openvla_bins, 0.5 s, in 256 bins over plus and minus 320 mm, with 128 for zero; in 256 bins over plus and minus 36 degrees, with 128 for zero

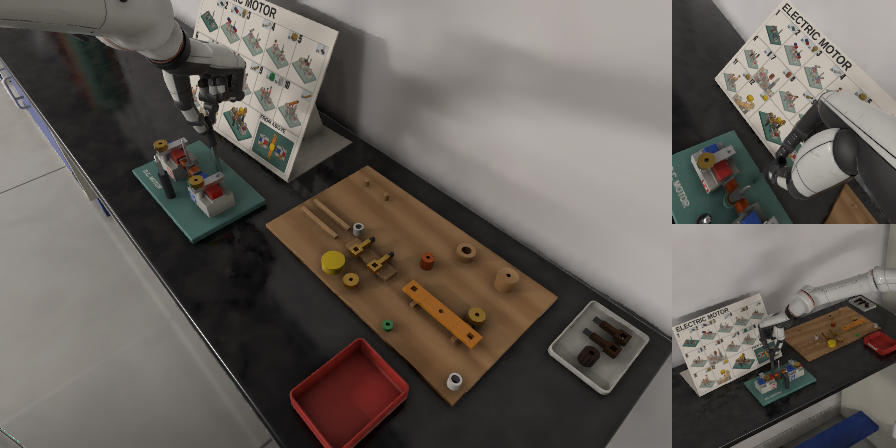R -239 -195 827, -4 64 77, 33 -71 62, 3, tips 22 48 177, 23 80 178, 9 64 90, -14 61 80, -31 59 73. Base. Camera 606, -1 -69 -73

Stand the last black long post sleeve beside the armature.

128 143 144 128 128 128 0 128 128 128 128 128 128 128 128 128 128 128 128 128 128 128 128 128 128
